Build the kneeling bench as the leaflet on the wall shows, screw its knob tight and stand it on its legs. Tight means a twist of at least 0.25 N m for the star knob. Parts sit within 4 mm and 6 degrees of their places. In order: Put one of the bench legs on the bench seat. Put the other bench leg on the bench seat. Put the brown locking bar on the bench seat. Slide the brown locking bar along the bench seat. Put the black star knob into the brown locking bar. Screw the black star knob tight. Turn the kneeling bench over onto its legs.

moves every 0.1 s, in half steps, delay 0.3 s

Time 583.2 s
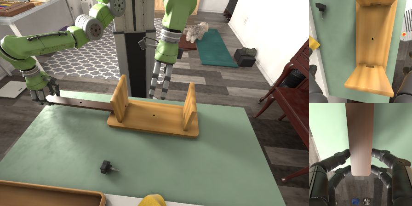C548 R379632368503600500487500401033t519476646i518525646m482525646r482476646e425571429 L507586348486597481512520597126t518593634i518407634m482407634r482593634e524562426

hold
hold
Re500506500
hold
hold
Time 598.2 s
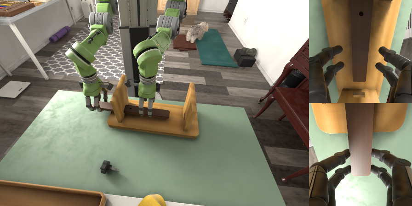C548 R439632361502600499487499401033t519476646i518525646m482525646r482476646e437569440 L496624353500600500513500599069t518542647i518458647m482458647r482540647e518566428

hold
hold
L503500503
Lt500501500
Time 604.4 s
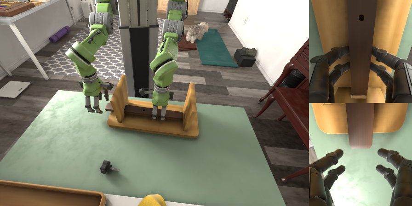C548 R439632361502600499487499401065t519460647i518541647m482541646r482459647e437569440 L510633351500600500513500599033t518524646i518475646m482475646r482524646e524570428

hold
L503498501
hold
L504498500
L507498501
L509498501
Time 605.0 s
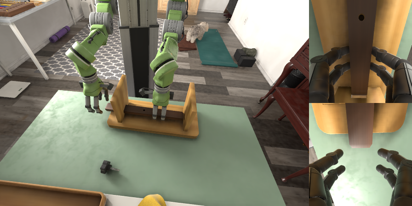C548 R439632361502600499487499401065t519460647i518541647m482541646r482459647e437569440 L510633351500600500513500599033t518524646i518475646m482475646r482524646e524570428

L511498500
L513496501
L513498501
L515498500
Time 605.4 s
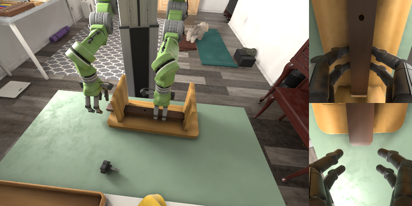C548 R439632361502600499487499401065t519460647i518541647m482541646r482459647e437569440 L511633351500600500513500599033t518524646i518475646m482475646r482524646e524570427

L517498500
L520496501
L520498501
L522498500
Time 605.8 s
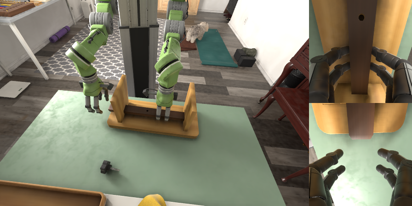C548 R439632361502600499487499401065t519460647i518541647m482541646r482459647e437569440 L514633351500600500513500599033t518524646i518475646m482475646r482524646e525570427

L522498500
L520496501
L517498500
L513498499
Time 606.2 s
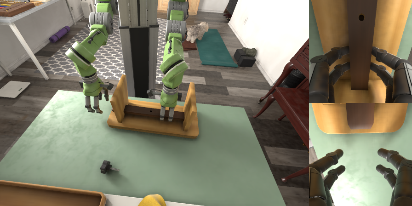C548 R439632361502600499487499401065t519460647i518541647m482541646r482459647e437569440 L519633350500600500513500599033t518524646i518475646m482475646r482524646e527570427

L509498501
hold
hold
hold
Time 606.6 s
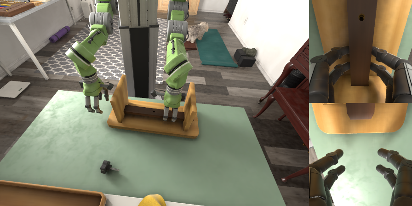C548 R439632361502600499487499401065t519460647i518541647m482541646r482459647e437569440 L522633350500600500513500599033t518524646i518475646m482475646r482524646e528570427

hold
L499500503t500477491i500533485m500533485r500468486
Lt500492498i500512497m500512497r500488497
Lt500501500i500500501m500500501r500500501
Lt500501500i500499500m500499500r500501500
Lt500501500i500499500m500499500r500501500
Lt500502499i500499499m500499499r500502499
Lt500505500i500495500m500495500r500505500
Lt500511500i500488499m500488499r500511500
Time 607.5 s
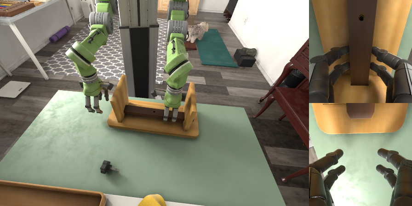C548 R439632361502600499487499401065t519460647i518541647m482541646r482459647e437569440 L522633350500600500513500599038t518527647i518473647m482473647r482527647e529570427

Lt500510500i500489500m500489500r500510500
Li500493500m500493500r500507500
Li500498500m500498500
hold
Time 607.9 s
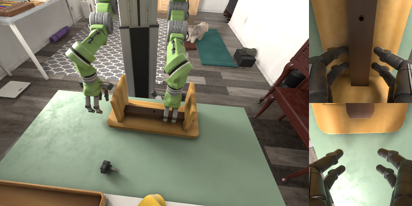C548 R439632361502600499487499401065t519460647i518541647m482541646r482459647e437569439 L522633350500600500513500599054t518535646i518465647m482465647r482534646e529570427

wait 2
R496498500499500498500 L499492503
R490496497498500494500 L495486504
R486494497498502490500 L493478503
R481492497497502488500 L491470504t500502500i500498500m500498500r500502500
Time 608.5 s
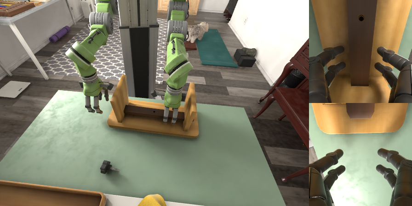C548 R439632361502600499487499401065t519460647i518541647m482541646r482459647e437569440 L522633350500600500513500599061t518539646i518461646m482461647r482538646e529570427

R479490491497502486500 L493454505500498504500
R480490488496500484500 L499442507501498508500t500502500i500497500m500497500r500503500
R485492489498500484500 L507422512501498513500t500505500i500495500m500495500r500505500
R488494487498502484500 L512406519500498515500t500502500i500497500m500498500r500503500
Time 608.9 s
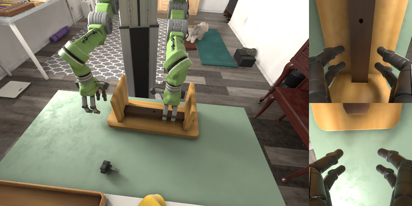C548 R436631360509600497486499401065t519460647i518541647m482541646r482459647e436569439 L520629350500600499513501599062t518539646i518461646m482461647r482539646e528569427

R491494484496502484500 L519400525500496517500t500507500i500493500m500493500r500507500
R494494485496502484500 L520404529501496519500t500502500i500498500m500498500r500503500
R496494484496502484500 L520422524501496523500t500507500i500493500m500493500r500507500
R498494484498502484500t500499500m500501500r500499500 L523442519500496528500t500502500i500498500m500498500r500502500
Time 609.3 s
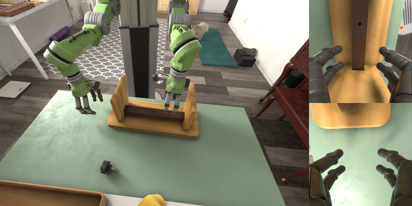C548 R433630357521598495485499401065t519460647i518541647m482541646r482459647e433568436 L521613352492600498511503599071t518543646i518457647m482457647r482543646e530563429

R497494482497502482500 L527456515501494534500t500507500i500493500m500493500r500507500
R499494481495502483500 L535464512501494536500t500501500i500498500m500498500r500502500
R499494481496502484500 L540470510500494537500t500506500i500493500m500493500r500507500
R501494482496502484500 L542472509500494537500t500501500i500499500m500499500r500501500
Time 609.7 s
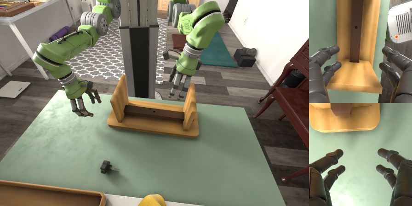C548 R432629353532594493484498401065t519460647i518541647m482541646r482459647e430568433 L524596357476597497508505600082t518549646i518451647m482452647r482549647e536554433

R501494482496502484500 L545480510500494537500t500506500i500494500m500494500r500506500
R503494480496502484500t500499500i500501500 L545486510500496537500t500501500i500499500m500499500r500501500
R504496479498502484500 L545494510500494537500t500506500i500494500m500493500r500506500
R506496478498502484500 L545500510497494536500t500501500i500499500m500498500r500501500
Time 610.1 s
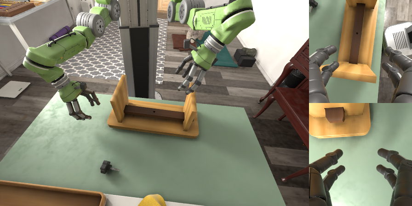C548 R432628348544589490482498402066t519459647i518541647m482541646r482459647e427567429 L531589358451587495502506600092t518554646i518446647m482446647r482554647e544550435

R508496477496502484500 L549506510497494536500t500506500i500494500m500494500r500506500
R510496477495502483500 L553508513499494535500t500501500i500498500m500499500r500502500
R510496477495502483500 L553512513499494535500t500506500i500493500m500494500r500507500
R513496478496502484500i500501500m500501500r500499500 L552516512498494538500t500501500i500498500m500498500r500502500
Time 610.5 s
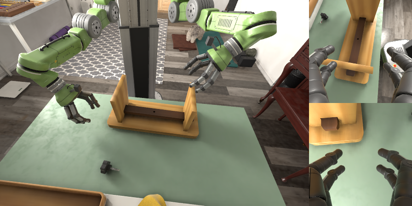C548 R434627343554583488481499402067t519458647i518542647m482541646r482459647e424567424 L540587360430571492496507600100t518558646i518442647m482442647r482558647e553549435

R514496475496502484500 L546518512498494538500t500506500i500494500m500494500r500506500
R516496474498502484500 L540520514499492535500t500502500i500499499m500498499r500502499
R517498474498502484500 L532524515499492535500t500507500i500494500m500494500r500506500
R520500475495502483500 L527528515499494535500t500501500i500498500m500498500r500502500
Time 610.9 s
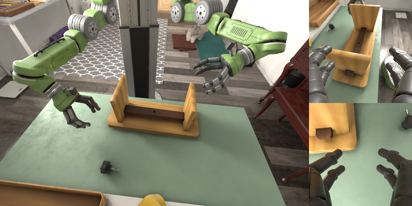C548 R436626338563576485479498402068t519458647i518542647m482541646r482458647e422567419 L551589362414550488490506599110t518563647i518437647m482437647r482563647e564551434

R523498471495502483500 L523534514499494535500t500506500i500493500m500494500r500506500
R524498473496502484500t500499500m500501500r500499500 L520536513498494533500t500501500i500499500m500499500r500501500
R523498476497504486500 L514534514499494529500t500506499i500494499m500494499r500506499
R518498480498502490500 L511528511498496522500t500501500i500499500m500498500r500502500
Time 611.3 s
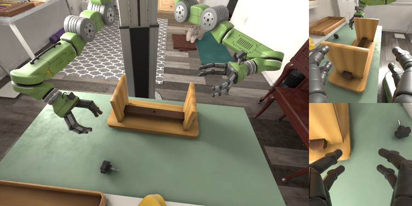C548 R440626332572567483478499402068t519458647i518542647m482542646r482458647e420566413 L558594364405526483483503599121t518569647i518431647m482432647r482569647e572556433

R512498487499502492500 L506520509498496516500t500507498i500493498m500493498r500507498
R509498494 L500510506499498509500t500510495i500490495m500490495r500510495
L498504505t500515491i500485491m500485491r500515491
R501498502 Lt500512491i500487491m500487491r500513491
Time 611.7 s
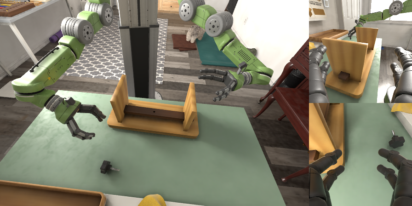C548 R445625326578559481477500403069t519457647i518542647m482543646r482457647e419566408 L562601366402504479479500598126t518574646i518426646m482426646r482574646e578561430

hold
hold
hold
hold
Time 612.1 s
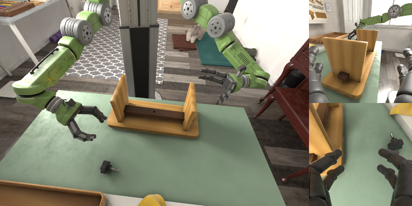C548 R447625325579558481476500403069t519457647i518542647m482543646r482457647e419566408 L562602366402500479479500598126t518588638i518413639m482413639r482587639e580562429

L497498503
R499498503
L497498503
hold
R499500503
hold
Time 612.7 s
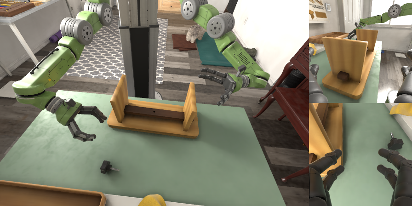C548 R447625325579558480476500403069t519457647i518542647m482543646r482457647e419566408 L562602366402500479479500598126t518591635i518409636m482409636r482591636e580562429

B503500500
B511500500
R500498500 B523500500
B534499500
B541499500
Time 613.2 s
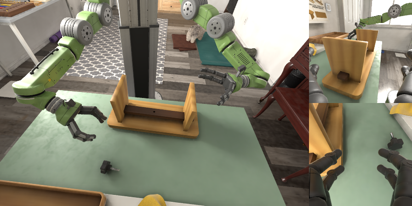C548 R446625324579558480476500403069t519457647i518542647m482543646r482457647e419566407 L562602366402500479479500598126t518591635i518409636m482409636r482591636e580562429

B544499500
B543500500
B538500500
R498492512497500499500 B529499500
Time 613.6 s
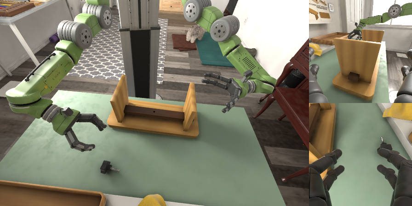C548 R449625312579558480476500403069t519457647i518542647m482543646r482457647e422566394 L564602354402500478478500598126t518591635i518409636m482409636r482591636e582562416

B517499500
hold
hold
hold
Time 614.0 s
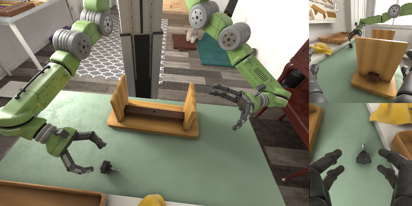C548 R452626295579558481476500403069t519457647i518542647m482543646r482457647e425566379 L568603337402500479479499598126t518591635i518409636m482409636r482591636e585562401

hold
hold
hold
R500502500
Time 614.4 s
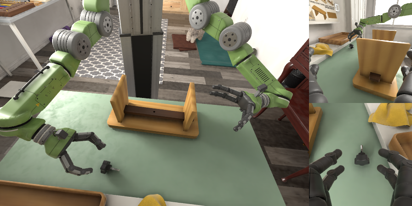C548 R452625295580557480476499403069t519457647i518542647m482543646r482457647e425567378 L568602337402500479479500598126t518591635i518409636m482409636r482591636e585562399

hold
hold
hold
R503502501
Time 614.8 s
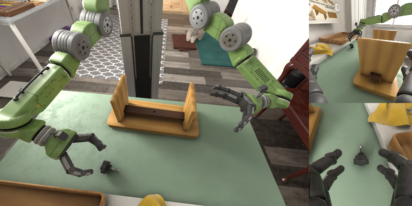C548 R453626294580557480476500403069t519457647i518542647m482543646r482457647e425566377 L568602336402500479479500598126t518591635i518409636m482409636r482591636e586562399

R508506499i500499500m500499500r500501500e503508497
R512510497t500504500i500494500m500494500r500506500e505514496
R512512497t500502500i500498500m500498500r500502500e505516496
R514512497t500504500i500495500m500494500r500505500e507516495 Le500502500
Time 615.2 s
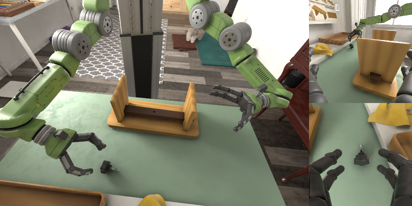C548 R453626294580557480476500403069t519457647i518542647m482543646r482457647e425567377 L568602336402500479479500598126t518591635i518409636m482409636r482591636e585562399

R518514497t500509498i500487498m500487498r500513498e508514493
R520516496t500502500i500497500m500497500r500503500e507510491 Le499500498
R518518497t499500500i500501500
R514514497i500506501m500506501r500495501
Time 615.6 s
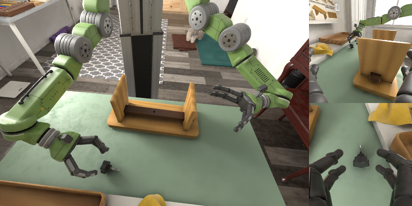C548 R455629293580557480476500403063t519460647i518539647m482539646r482461647e427570377 L568602336402500479479500598126t518591635i518409636m482409636r482591636e585563399

R512510497t500499500
R508506499
R504504500
hold
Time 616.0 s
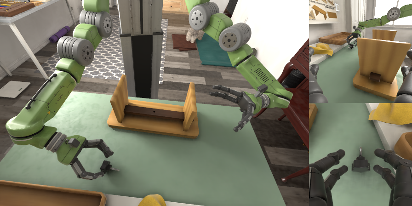C548 R459632292580557480476500403056t518463647i518535646m482535646r482464647e428572376 L568602336402500479479500598126t518591635i518409636m482409636r482591636e585563399

hold
hold
Rt500506500i500494500m500495500r500506500
Rt500511500i500489500m500489500r500511500
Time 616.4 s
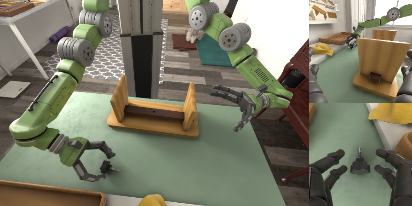C548 R460634291580557480476500403058t519463646i518537647m482537646r482463647e429572375 L568602336402500479479500598126t518591635i518409636m482409636r482591636e585563399

Rt500512500i500488500m500488500r500512500
Rt500512500i500487500m500488500r500513500
Rt500505500i500494500m500494500r500506500
Rt500505500i500494500m500501500r500500499
Rt500505498i500491497m500489497r500512496
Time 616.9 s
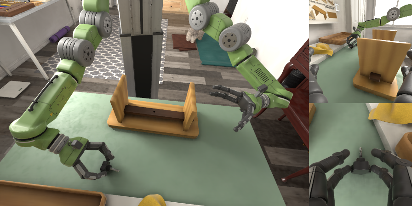C548 R460634291580557480476500403036t519474647i518527647m482528647r482473647e429572375 L568602336402500479479500598126t518591635i518409636m482409636r482591636e585563399

Rt500514494i500479491m500476491r500525490
Rt500520491i500471485m500464485r500536484
Rt500515493i500479489m500466485r500534485
Rt500506497i500492496m500469487r500531487
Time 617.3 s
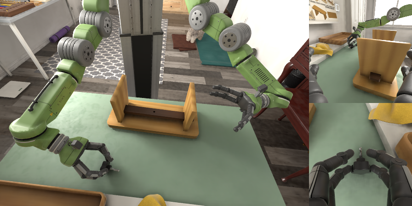C548 R460633291580557480476500403018t519482645i518516645m482527647r482475647e429572375 L568602336402500479479500598126t518591635i518409636m482409636r482591636e585563399

Rt500499500i500501501m500477492r500523492
Rt500492503i500510505m500487497r500513497
Rt500488504i500516506m500494499r500506499
Rt500492503i500511504m500491498r500510498
Rt500503499i500496498m500482495r500518494
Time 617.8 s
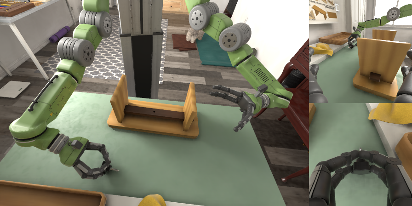C548 R460633291580557480476500403000t519490642i518504640m482526646r482475646e429572375 L568602336402500479479500598126t518591635i518409636m482409636r482591636e585563399

Rt500514494i500481491m500471489r500529488
Rt500520491i500473486m500462483r500538482
Rt500513494i500483491m500464484r500536484
R500496504t500503499i500495498m500471489r500529489
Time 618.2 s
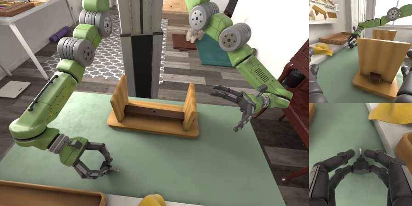C548 R460633291579557480476500403010t519485644i518512643m482527647r482475647e428572375 L568602336402500479479500598126t518591635i518409636m482409636r482591636e585563399

R500490504t500496501i500505502m500481494r500520494
R501480502t500490504i500514506m500491498r500509498
R501470502t500489504i500516506m500495499r500506499
R500468504t500497501i500505502m500487496r500514496
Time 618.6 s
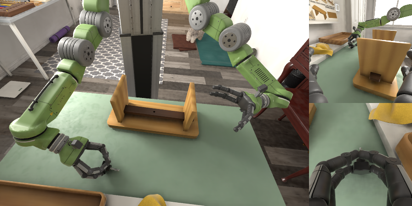C548 R461633292579557480476500403000t519491642i518503640m482526647r482476646e429572375 L568602336402500479479500598126t518591635i518409636m482409636r482591636e585563399

R500466506t500508497i500490495m500477493r500523492
R500466506498496505500t500517492i500477488m500467486r500533485
R505468507494490513500t500515493i500479489m500465485r500535484
R509470507493486520500t500507497i500490496m500468487r500532486
